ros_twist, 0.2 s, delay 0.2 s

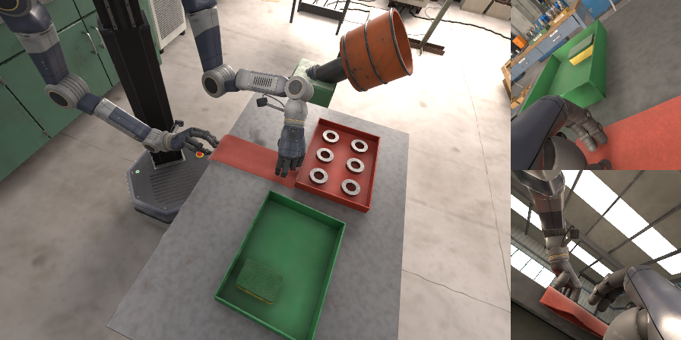R 381 152 842, 69 68 -24, 17 17 97, 44, tips 15 17 124, 23 76 125, 7 76 125, -10 40 66, -21 39 59. L 551 318 869, 15 -9 -99, -85 49 -17, 16, tips 15 -31 124, 24 -62 125, 6 -63 125, -10 -40 66, -22 -39 60. Camera 924 19 1511, -50 28 -82, 40 92 7

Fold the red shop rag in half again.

right_twist: {linear: {x: 0.018, y: 0.014, z: 0.029}, angular: {x: 0.00, y: 0.00, z: 0.00}}
right_gripper: {position: 0.041}
right_thumb: {thumb_x: 0.001, thumb_y: -0.022, thumb_z: 0.003}
right_index: {index_x: 0.004, index_y: 0.010, index_z: 0.004}
right_middle: {middle_x: -0.001, middle_y: 0.010, middle_z: 0.003}
right_ring: {ring_x: 0.005, ring_y: 0.000, ring_z: 0.003}
right_little: {little_x: 0.000, little_y: 0.005, little_z: 0.003}
left_twist: {linear: {x: 0.000, y: 0.000, z: 0.000}, angular: {x: 0.00, y: 0.00, z: 0.00}}
left_gripper: {position: 0.019}
left_thumb: {thumb_x: 0.000, thumb_y: 0.000, thumb_z: 0.000}
left_index: {index_x: 0.000, index_y: 0.000, index_z: 0.000}
left_middle: {middle_x: 0.000, middle_y: 0.000, middle_z: 0.000}
left_ring: {ring_x: 0.000, ring_y: 0.000, ring_z: 0.000}
left_little: {little_x: 0.000, little_y: 0.000, little_z: 0.000}
